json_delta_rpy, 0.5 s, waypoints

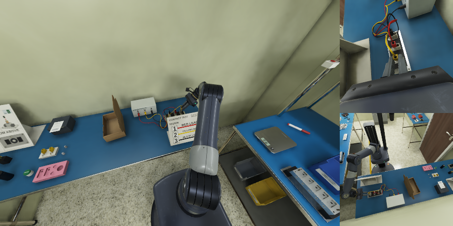R 610 -169 91, 2 67 -74, 100 -2 0, 13. Base. Camera 18 128 738, 65 -20 -74, -30 -95 0

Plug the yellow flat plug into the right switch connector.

{"arm": {"position": {"x": -1.2, "y": 4.4, "z": -6.1}, "rotation": {"roll": 0.0, "pitch": 0.3, "yaw": -0.2}, "grip": 0.00}}
